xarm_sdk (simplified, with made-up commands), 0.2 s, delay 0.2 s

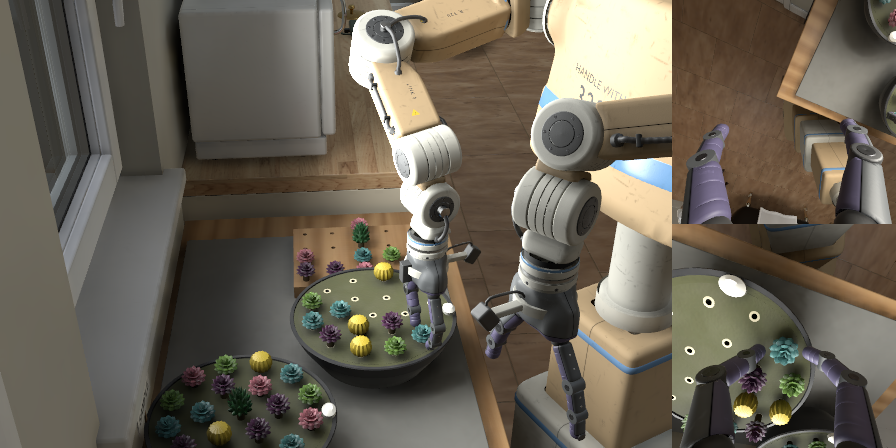R 342 -105 113, 1 0 -100, 16 99 0, 43, tips 0 -30 146, 0 30 147. L 419 234 299, 0 0 -100, 0 -100 0, 126, tips 0 75 146, 0 -74 147. Base. Camera 956 805 982, -39 -76 -53, -88 47 -2
right.set_servo_cartesian([341.6, -105.5, 112.5, 180.0, 0.5, 170.5])
right.set_gripper_position(289)
right.move_thumb(0.0, -29.9, 146.4)
right.move_index(0.0, 29.6, 146.7)
left.set_servo_cartesian([419.1, 234.1, 299.0, 179.9, 0.1, 0.0])
left.set_gripper_position(850)
left.move_thumb(0.0, 74.6, 146.0)
left.move_index(0.0, -74.1, 146.5)
base.move(0.0, 0.0, 0.0)

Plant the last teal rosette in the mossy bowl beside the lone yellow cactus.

right.set_servo_cartesian([339.3, -117.4, 151.9, 179.9, 0.6, 171.5])
right.set_gripper_position(290)
right.move_thumb(0.0, -29.8, 146.4)
right.move_index(0.0, 29.8, 146.7)
left.set_servo_cartesian([419.2, 234.1, 299.0, 180.0, 0.1, 0.0])
base.move(0.1, 0.2, 0.0)
